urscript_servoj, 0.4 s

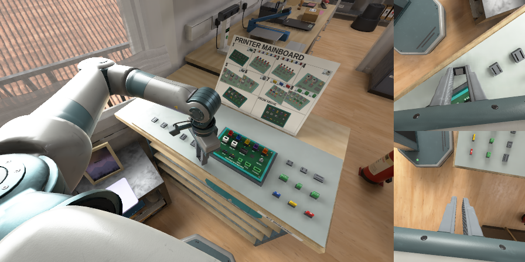R joints 109 74 -83 143 -66 101 -9, 343 -340 1088, 0 0 -100, 99 -16 0, 13. L joints 73 42 -87 135 -104 93 -124, 417 161 873, 0 0 -100, 59 81 0, 26. Torso joints 704. Base. Camera 123 33 1423, 56 28 -78, 45 -90 0
servoj([1.9059, 1.2882, -1.4448, 2.5000, -1.1504, 1.7599, -0.1553]) # right
rq_move(229) # right
servoj([1.2807, 0.7260, -1.5144, 2.3572, -1.8215, 1.6245, -2.1583]) # left
rq_move(203) # left
set_torso([0.704])
set_base([0.000, 0.000, 0.0000])

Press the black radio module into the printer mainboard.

servoj([1.9052, 1.2888, -1.4452, 2.4991, -1.1514, 1.7599, -0.1569]) # right
servoj([1.3526, 0.6455, -1.4567, 2.2986, -1.7136, 1.6701, -2.0405]) # left
rq_move(255) # left
set_base([0.000, 0.000, 0.0001])
